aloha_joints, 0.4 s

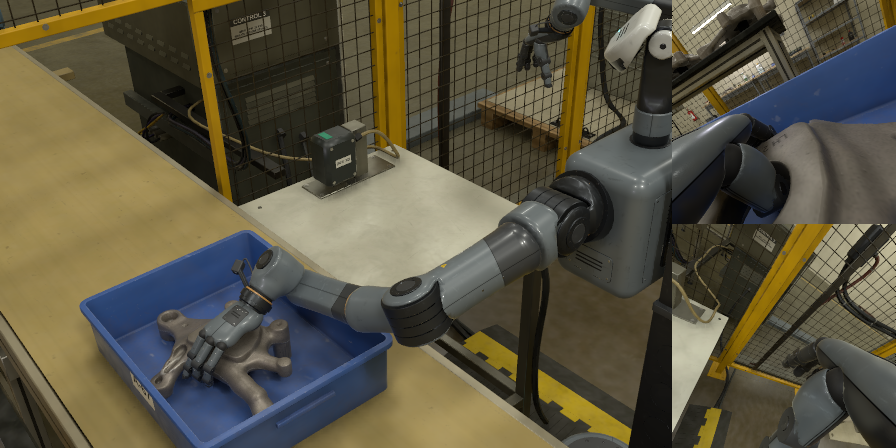R joints 91 95 -71 104 -98 78 -129, 563 -293 291, 0 0 -100, 94 -34 0, 96, tips 17 -13 122, 29 106 123, 6 107 125, -18 107 121. L joints -2 82 -19 91 26 -86 125, 442 723 44, 9 34 -93, 27 -91 -31, 33, tips 26 -39 120, 28 -97 126, 6 -80 124, -16 -82 121. Torso joints 580. Camera -651 1175 1068, 69 -48 -53, -60 -79 -7
[-0.027, 1.430, -0.340, 1.587, 0.449, -1.498, 2.179, 0.35, 0.026, -0.039, 0.120, 0.028, -0.097, 0.126, 0.006, -0.080, 0.124, -0.016, -0.082, 0.121, 1.594, 1.653, -1.235, 1.808, -1.706, 1.356, -2.244, 1.00, 0.017, -0.013, 0.122, 0.029, 0.106, 0.123, 0.006, 0.107, 0.125, -0.018, 0.107, 0.121, 0.580]

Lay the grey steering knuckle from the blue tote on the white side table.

[-0.135, 1.610, -0.066, 1.701, 0.632, -1.608, 2.093, 0.19, 0.029, -0.070, 0.102, 0.027, -0.086, 0.128, 0.006, -0.071, 0.122, -0.015, -0.072, 0.120, 1.587, 1.668, -1.233, 1.816, -1.701, 1.345, -2.250, 1.00, 0.017, -0.013, 0.122, 0.029, 0.106, 0.124, 0.006, 0.107, 0.125, -0.018, 0.107, 0.121, 0.582]
